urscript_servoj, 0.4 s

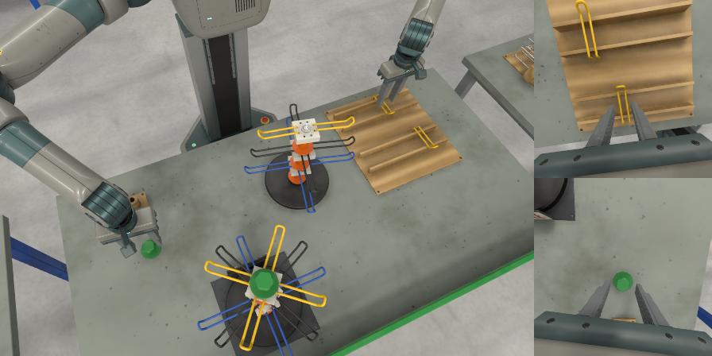R joints 91 60 -110 95 -92 70 -139, 592 -444 51, 0 0 -100, -12 -99 0, 57. L joints 81 79 -101 126 -104 75 49, 421 427 53, 0 0 -100, -1 -100 0, 38. Torso joints 723. Base. Camera 975 -267 944, -43 20 -88, 40 92 1
servoj([1.5867, 1.0524, -1.9282, 1.6547, -1.5978, 1.2263, -2.4183]) # right
rq_move(141) # right
servoj([1.4077, 1.3701, -1.7611, 2.1997, -1.8071, 1.3072, 0.8551]) # left
rq_move(180) # left
set_torso([0.723])
set_base([0.000, 0.000, 0.0000])

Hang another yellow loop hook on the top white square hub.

servoj([1.4074, 1.3660, -1.7607, 2.2026, -1.8099, 1.3089, 0.8613]) # left
set_base([0.000, 0.000, -0.0003])
